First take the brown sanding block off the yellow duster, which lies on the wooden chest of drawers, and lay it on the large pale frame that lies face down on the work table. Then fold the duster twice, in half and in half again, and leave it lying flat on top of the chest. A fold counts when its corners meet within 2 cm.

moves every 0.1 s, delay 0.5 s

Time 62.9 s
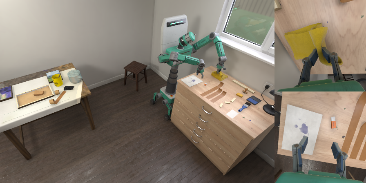C541 R700811692522597515554501416070e605739691 L780821728513599509415515449008e754721793

L511519509502500496500
L506515506501500497500
L502509503501500498500
hold
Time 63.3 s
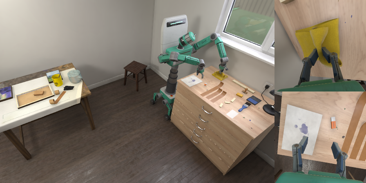C541 R700811692521597515554501416070e605739691 L792830736519597513416522450008e758724792

hold
hold
hold
hold
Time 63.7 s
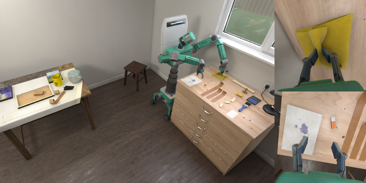C541 R700811692521597515554501416070e605739691 L796837738522596515417526451008e758727789

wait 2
L496488500
L495479499
L496477500
L499485501
L503499502
L505512503
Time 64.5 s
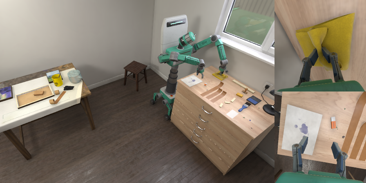C541 R700811692521597515554501416070e605739691 L796837738522596515417527451008e758726789

L505516504
L504513504e508510495
L501506503
hold
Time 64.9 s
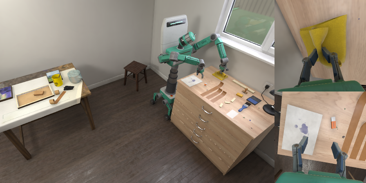C541 R700811692521597515554501416070e605739691 L796830738522596514417527451008e757724792

hold
hold
L499498500500500500540
L499499500500500500540
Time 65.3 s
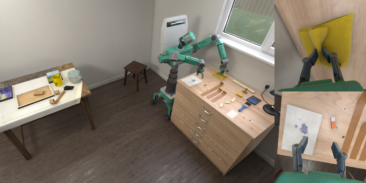C541 R700811692521597515554501416070e605739691 L798837739522596515417527451008e760727790

L499499501500500499540
L498498501500500499540
L498497501500500499540
L499498500500500500527
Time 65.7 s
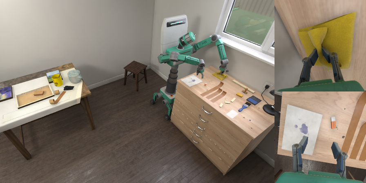C541 R700811692521597515554501416070e605739691 L798837739522596515417527451008e759727790

hold
hold
L498496501
L495485500501500499500
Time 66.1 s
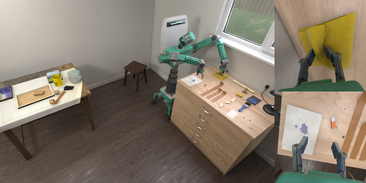C541 R700811692521597515554501416070e605739691 L798837739523596514417527451059e759727790

L492474499501500497504
L489465501501500497500
L487462507502500497511
L487465515502501497500
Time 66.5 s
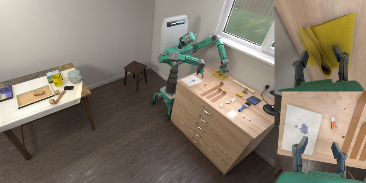C541 R700811692521597515554501416070e605739691 L798837739522596515417527451072e759727790

L488472521502500497511e488482518
L490479524502500497500
L491485522
L494492514501500499500
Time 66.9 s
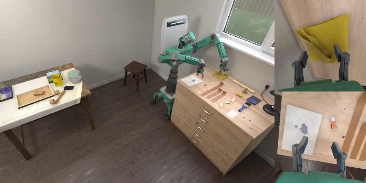C541 R700811692521597515554501416070e605739691 L795826740525595516418530451080e753720794

L497496505
hold
hold
hold
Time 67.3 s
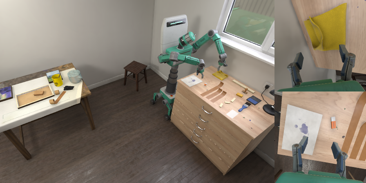C541 R700811692521597515554501416070e605739691 L791816748530594518419535452098e747712802

hold
hold
hold
hold
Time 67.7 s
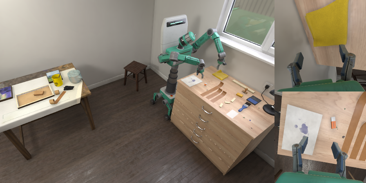C541 R700811692521597515554501416070e605739691 L790815750530594518419535452098e746712803

hold
hold
hold
hold
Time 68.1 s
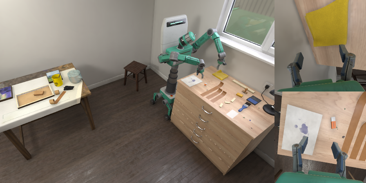C541 R700811692521597515554501416070e605739691 L790815750530594518419535452098e746712803

hold
hold
hold
